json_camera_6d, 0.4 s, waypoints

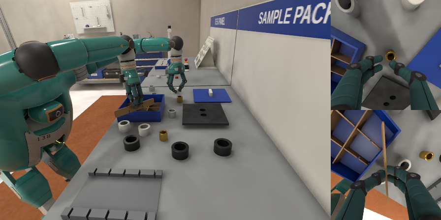R -126 -24 739, 11 93 35, 64 21 -74, 0, tips 0 -7 145, 12 7 146, -12 7 146. L 64 -112 958, 5 90 43, 92 -21 32, 13, tips 0 16 145, 12 -15 146, -12 -14 146. Base. Camera 1247, -5 -90 -43
{"right": {"position": [-0.126, -0.024, 0.739], "rotation": [0.764, -0.304, 0.569, 0.636, 0.208, -0.743], "gripper": 0.000, "thumb": [0.000, -0.007, 0.145], "index": [0.012, 0.007, 0.146], "middle": [-0.012, 0.007, 0.146]}, "left": {"position": [0.064, -0.112, 0.958], "rotation": [-0.384, -0.380, 0.842, 0.922, -0.211, 0.325], "gripper": 0.013, "thumb": [0.000, 0.016, 0.145], "index": [0.012, -0.015, 0.146], "middle": [-0.012, -0.014, 0.146]}, "base": [0.000, 0.000, 0.000]}

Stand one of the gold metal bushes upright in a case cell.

{"right": {"position": [-0.125, -0.049, 0.790], "rotation": [0.987, -0.155, 0.031, 0.081, 0.331, -0.940], "gripper": 0.000, "thumb": [0.000, 0.017, 0.131], "index": [0.012, -0.013, 0.136], "middle": [-0.012, -0.011, 0.136]}, "left": {"position": [0.064, -0.112, 0.958], "rotation": [-0.384, -0.379, 0.842, 0.922, -0.211, 0.325], "gripper": 0.013, "thumb": [0.000, 0.015, 0.145], "index": [0.012, -0.015, 0.146], "middle": [-0.012, -0.014, 0.146]}, "base": [0.000, 0.000, 0.000]}
